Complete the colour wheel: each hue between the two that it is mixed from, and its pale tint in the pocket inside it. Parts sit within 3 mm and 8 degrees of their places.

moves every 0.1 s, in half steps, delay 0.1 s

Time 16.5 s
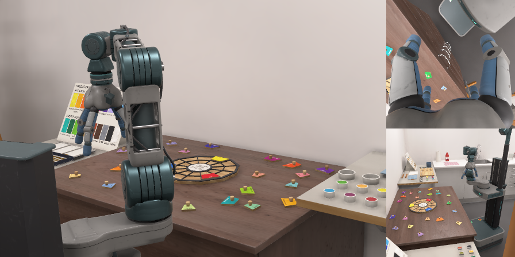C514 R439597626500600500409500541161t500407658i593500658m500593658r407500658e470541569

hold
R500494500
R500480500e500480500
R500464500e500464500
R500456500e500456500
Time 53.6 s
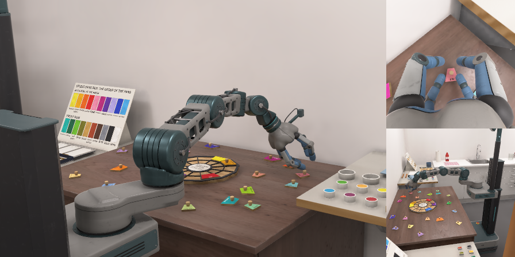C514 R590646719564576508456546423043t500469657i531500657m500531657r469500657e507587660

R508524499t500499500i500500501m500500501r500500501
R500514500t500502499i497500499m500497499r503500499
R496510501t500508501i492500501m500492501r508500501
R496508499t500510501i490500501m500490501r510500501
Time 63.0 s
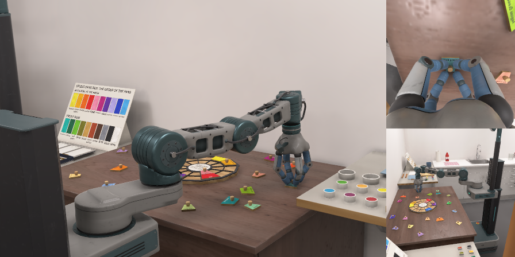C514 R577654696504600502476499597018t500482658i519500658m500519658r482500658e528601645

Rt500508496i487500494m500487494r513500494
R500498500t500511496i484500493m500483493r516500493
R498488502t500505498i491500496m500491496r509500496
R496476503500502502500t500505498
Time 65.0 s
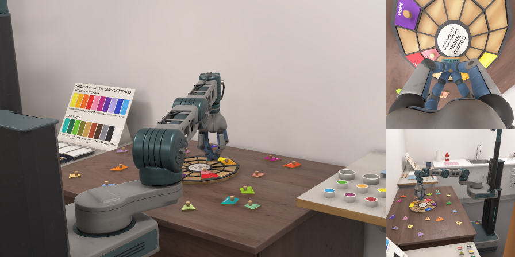C514 R509644740501600504586498551007t500487656i513500656m500513656r487500657e493589668

R417502554502552502500
R435504541502546500500
R458510528502534500500e472542532
R470514518502520500500
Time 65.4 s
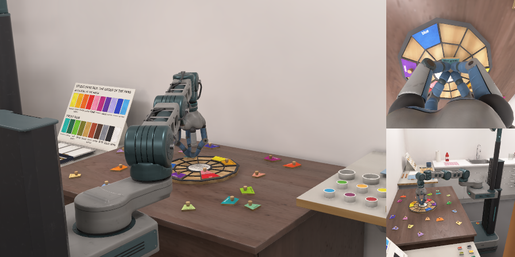C514 R491644751501600504599499516007t500487656i513500656m500513656r487500657e479589678

R487510508500510500500
Re505494505
hold
Re512492498
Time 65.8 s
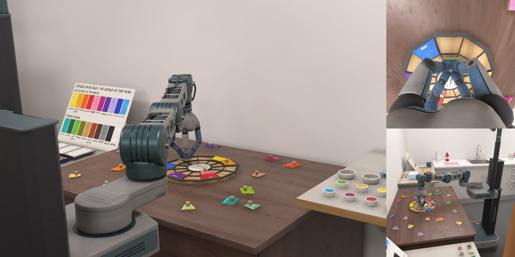C514 R487646754501600504600499505007t500487656i513500656m500513656r487500657e476595681

Re510492501
Re510492501
Re508490501
hold
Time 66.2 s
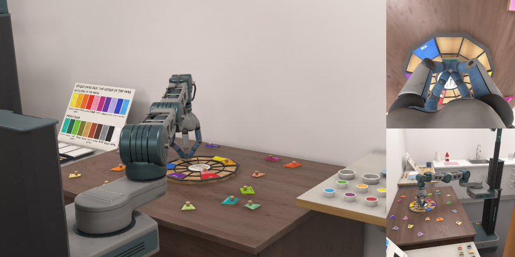C514 R488646754501600504600499506007t500487656i513500656m500513656r487500657e477595681

hold
hold
R498510498500502500500
R497520496
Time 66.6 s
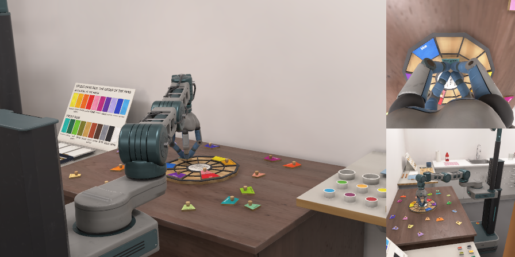C514 R488646754501600504600499506007t500487656i513500656m500513656r487500657e478594681

R497524496
R500520498
R496516499
R496512501t500505497i490500494m500491495r510500494
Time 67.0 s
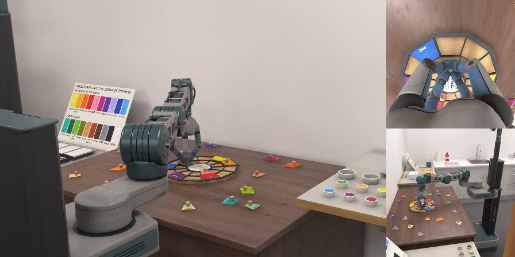C514 R487650753501600504600499505007t500487656i513500656m500513656r487500657e478598681

Rt500502499i496500498m500497498r503500498
R500504500t500499500i501500500m500501500r499500500
Rt500497500i503500500m500503500r497500500
R500498498t500495500i505500500m500505500r495500500
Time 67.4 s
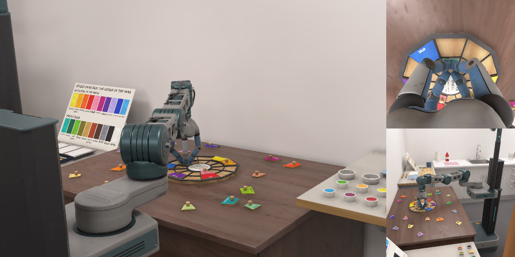C514 R487652753501600504600499505009t500486656i514500656m500515656r486500656e478600681

R500484498t500490501i509500500m500509500r489500501
R498470500500498500500m500508501
R486468500500486502500t500492501i508500501m500508501r491500501
R466478503500468502500t500494501i507500501m500507501r493500501
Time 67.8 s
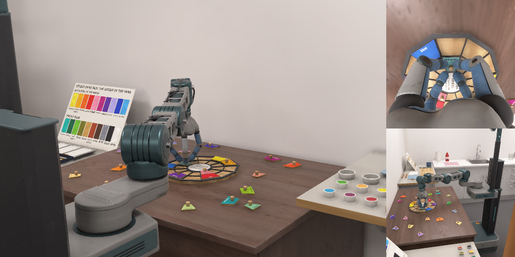C514 R487649753501600504600499505026t500477657i522500657m500522657r478500657e478597681

R440484504500448500500t500495500
R418490508498432498500t500495500i506500500m500506500r494500500
R396494507498420498500t500496500
R382498507498414498500t500495500i505500500m500505500r495500500
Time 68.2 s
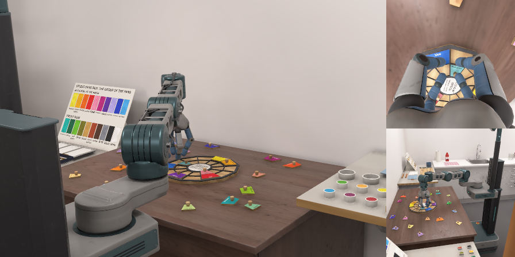C514 R475645754500600503592499539040t500471657i529500657m500529658r471500658e473590681

R372498508498412498500i504500500
R370500510498414498500
R376500511498414498500
R390500509500414498500
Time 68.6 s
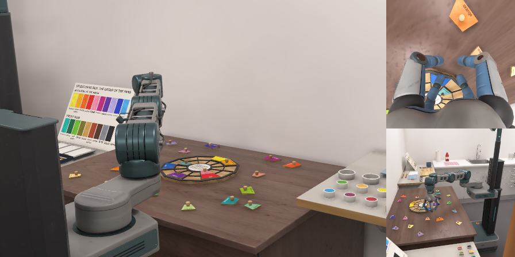C514 R449645756500600502551499586049t500466657i534500657m500534658r466500658e459589685

R406502507500420500500
R426506504498430500500
R450508503498448500500
R466512501500466500500
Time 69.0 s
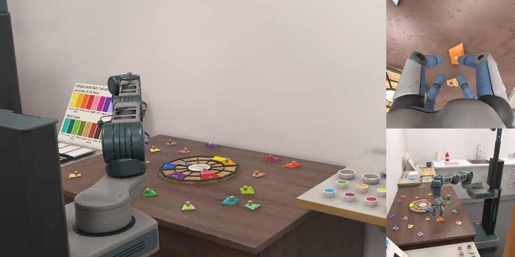C514 R429645757500600501496499600050t500466657i535500657m500534658r466500658e445589689

R486508500502484500500
hold
R500500500
hold
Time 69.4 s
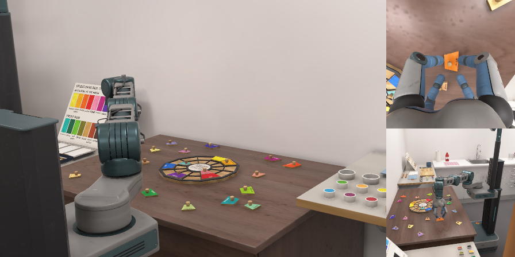C514 R425647757500600501480499598050t500466657i535500657m500534658r466500658e442591689

hold
R504520499
R504538497t500506500i494500500m500494500r507500500
R504540499t500512500i488500500m500488500r513500500
R500528500t500512500i488500500m500488500r513500500
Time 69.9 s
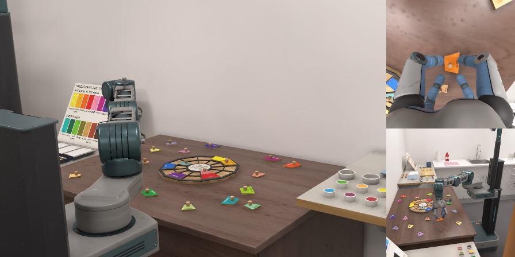C514 R425651757500600501481499598047t500467657i534500657m500533658r467500658e442595690

R500514500t500512500i488500500m500487500r513500500
R500506500t500512500i488500500m500487500r512500500
R502504500t500505500i489500500m500494500r506500500
R500506500t500506500i495500500m500494500r506500500
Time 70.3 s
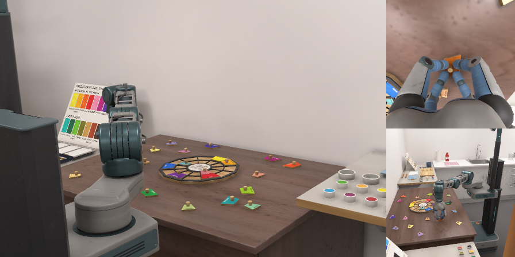C514 R425654757500600501481499598016t500483658i519500658m500518658r483500658e442599690

Rt500502499i498500499m500497499r503500499
R500504500t500506497i494500496m500491496r509500496
R500494500t500509495i487500492m500487492r514500492
R500480500498502500500t500510495i486500492m500485492r515500492
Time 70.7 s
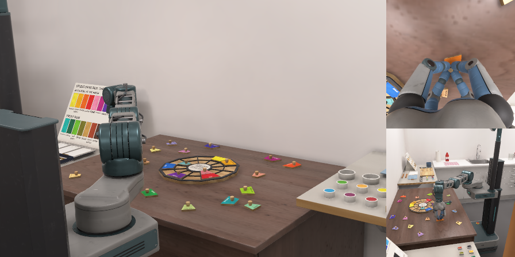C514 R426654757500600501481499598008t500486657i514500657m500513658r487500658e442599690

R514464498500516500500m500486492r514500492
R533454493500534500500t500509495r514500492
R559460488500554500500
R576470483500570500500
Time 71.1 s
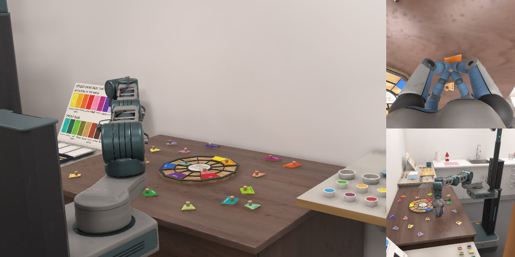C514 R430647756500600501497499600007t500487657i514500657m500513657r487500657e445593689

R594482479500580500500e572482482
R610488476500588502500
R622494477500590502500
R628498476500590502500
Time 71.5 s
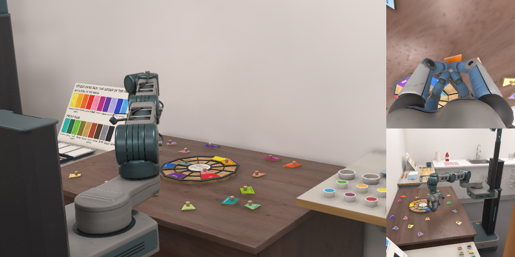C514 R450643752501600501554499584007t500487657i514500657m500513657r487500657e459589685

R630498476500590502500
R632498475500590502500
R632498473502590500500
R628500474502590500500
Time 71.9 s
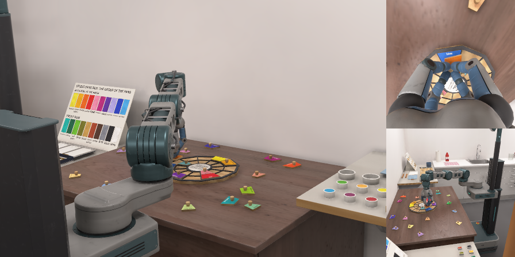C514 R478643747500600501594499534007t500487657i514500657m500513657r487500657e476588678

R626498474502590500500
R626498474502590500500
R622500477502590502500
R610504480502588502500e545506492
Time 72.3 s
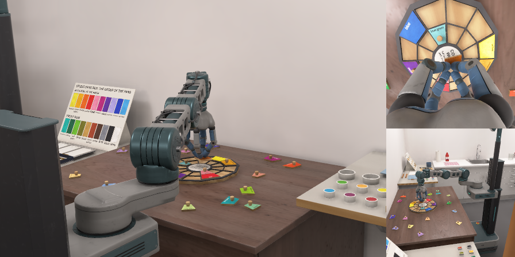C514 R504643742501600502595500469007t500487657i514500657m500513657r487500657e489589672

R591504483500582500500e540516498
R571508486500570500500e529524502
R549512489502552500500e520524497
R531518492502534500500e512528496
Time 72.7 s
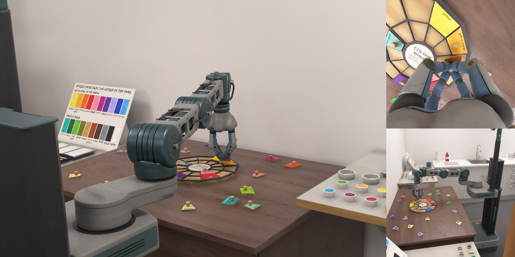C514 R522645738501600502564501423007t500487657i514500657m500513657r488500657e497589670

R516508498500518500500
hold
R498498500
hold
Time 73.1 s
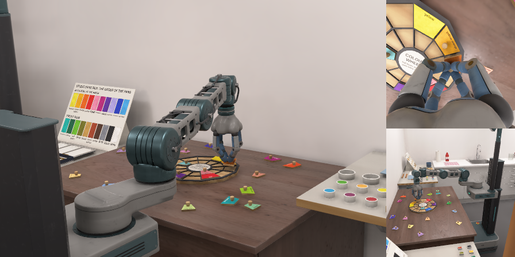C514 R525646738501600502555501416007t500487657i514500657m500513657r488500657e498591670

hold
R500510498
R499520496
R499524496
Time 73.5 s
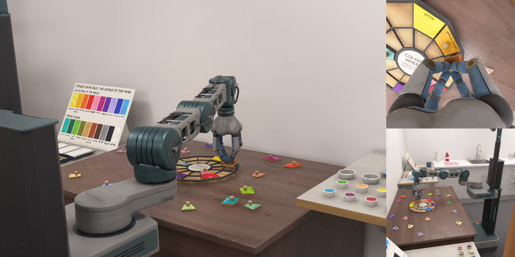C514 R525648738501600502555501416007t500487657i514500657m500513657r488500657e498592670

R498520498
R500514500
R502510500t500507497i490499495m500489494r511499494
R500506500t500502499i497500498m500496498r504500498
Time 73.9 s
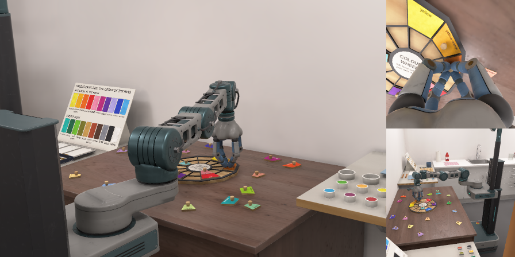C514 R525651737501600502555501416007t500487657i514500657m500513657r488500657e499597669

Rt500499500i501500500m500501500r499500500
Rt500497500i503500500m500503500r496500500
R500498498t500495500i504500500m500505500r494500500
R500484498t500490500i510500500m500512500r488500500
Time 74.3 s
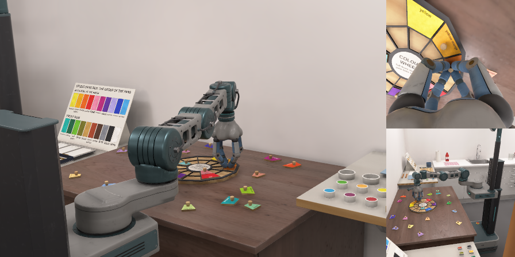C514 R525652737501600502555501416012t500484657i516500657m500515657r486500657e499597669

R502468502502500498500t500494500i506500500m500508500r491500500e504480497
R514460502505504495500t500493500i507500500m500508500r492500500e508498501
R527466502507508493500e515506504
R522480501505506495500e514496500
